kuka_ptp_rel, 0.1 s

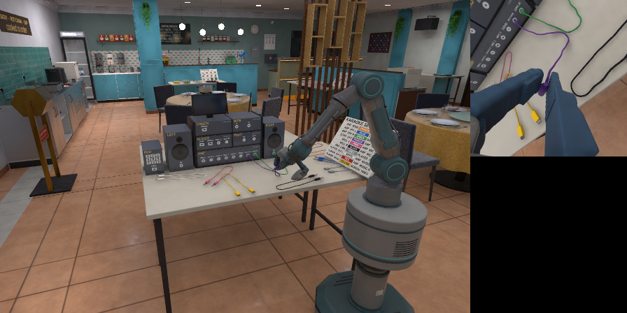R joints -82 19 125 -73 51 15, 279 443 928, 76 9 -64, -51 -52 -68, 10. Torso joints 65. Base. Camera -1007 956 1511, 91 -20 -36, -21 -98 -1

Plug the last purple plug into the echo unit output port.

PTP_REL {A1 1.15, A2 -0.41, A3 -0.20, A4 -0.47, A5 -0.60, A6 3.05}
GRIP(0.1)
